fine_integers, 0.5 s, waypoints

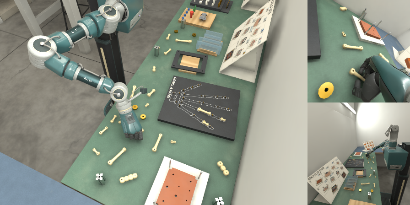R 358 -515 -4, -1 0 -100, 77 -63 0, 9, tips 18 30 107, 18 64 108, 6 43 74, -10 40 66, -21 39 60. Base. Camera 632 -919 877, -25 54 -80, 91 40 -1
35767,-51506,-365,-28365,-13460,103,865,1754,2979,10666,1797,6374,10795,643,4315,7380,-1010,4025,6568,-2109,3923,5969,0,0,0

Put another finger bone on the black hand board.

35802,-51561,-463,-28364,-13463,99,143,1756,3479,10666,1860,5911,10851,641,4316,7391,-1013,4023,6564,-2080,3926,5985,2,4,1
